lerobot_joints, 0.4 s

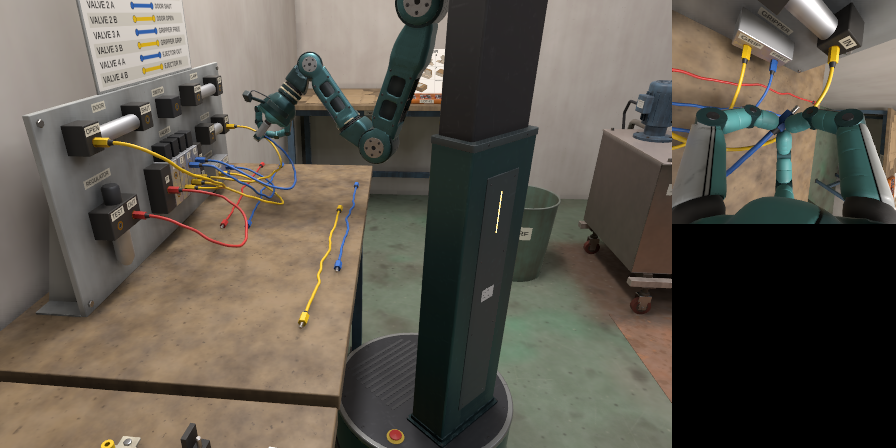R joints -29 10 132 27 -105 85, 458 222 980, 70 12 -71, 45 -84 31, 11, tips 0 -16 135, 9 5 133, -13 8 135. Torso joints 675. Base. Camera -690 864 1290, 71 -56 -42, -62 -78 -2
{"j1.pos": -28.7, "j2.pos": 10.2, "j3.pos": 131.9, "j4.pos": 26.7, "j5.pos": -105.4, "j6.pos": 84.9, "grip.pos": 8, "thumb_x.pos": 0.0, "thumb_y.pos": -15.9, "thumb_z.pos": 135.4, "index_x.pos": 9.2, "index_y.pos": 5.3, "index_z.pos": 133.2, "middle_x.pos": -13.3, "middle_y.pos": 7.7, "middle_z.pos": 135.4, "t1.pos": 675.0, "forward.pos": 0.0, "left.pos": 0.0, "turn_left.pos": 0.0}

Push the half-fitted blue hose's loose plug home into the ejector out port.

{"j1.pos": -23.4, "j2.pos": 13.6, "j3.pos": 124.7, "j4.pos": 42.7, "j5.pos": -105.4, "j6.pos": 73.6, "grip.pos": 0, "thumb_x.pos": 0.0, "thumb_y.pos": -11.0, "thumb_z.pos": 132.3, "index_x.pos": 9.0, "index_y.pos": 5.6, "index_z.pos": 133.4, "middle_x.pos": -7.2, "middle_y.pos": 3.6, "middle_z.pos": 130.3, "t1.pos": 675.0, "forward.pos": 0.0, "left.pos": 0.0, "turn_left.pos": 0.0}
